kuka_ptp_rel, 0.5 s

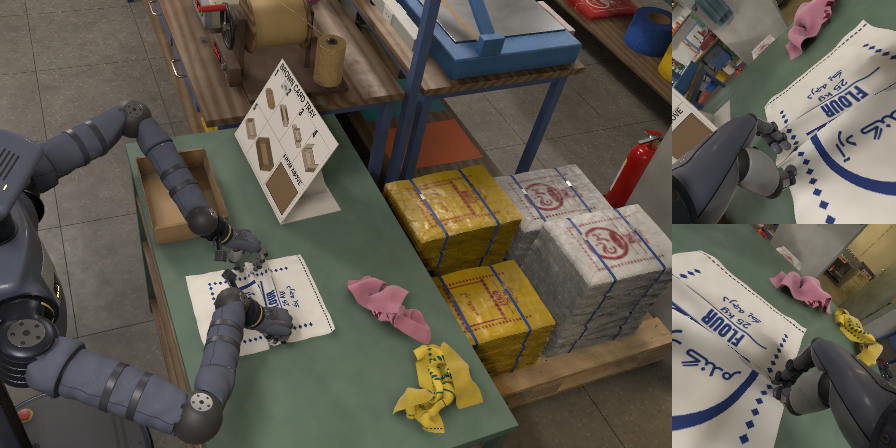R joints 79 39 -96 104 40 -68 78, 582 -133 857, 3 0 -100, 100 -1 3, 0, tips 15 38 124, 24 47 125, 6 47 125, -10 43 56, -22 42 51. L joints 96 30 -117 103 47 -59 92, 579 98 858, 2 0 -100, -100 1 -2, 24, tips 16 -33 122, 23 -70 124, 6 -73 124, -10 -41 60, -21 -40 55. Torso joints 658. Base. Camera 226 -1037 2270, 33 62 -72, 93 -36 11

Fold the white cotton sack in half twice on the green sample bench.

R: PTP_REL {A1 0.19, A2 -0.01, A3 0.20, A4 0.17, A5 0.12, A6 -0.22, A7 -0.04}
L: PTP_REL {A1 0.03, A2 0.08, A3 -0.01, A4 0.14, A5 -0.07, A6 -0.04, A7 0.08}
L: GRIP(20.9)
L: SET_thumb({thumb_x -0.6, thumb_y -0.8, thumb_z 1.9})
L: SET_index({index_x 0.7, index_y 6.5, index_z 1.1})
L: SET_middle({middle_x 0.1, middle_y 5.8, middle_z 1.3})
L: SET_ring({ring_x 0.0, ring_y 0.5, ring_z 3.7})
L: SET_little({little_x -0.1, little_y 0.9, little_z 2.7})
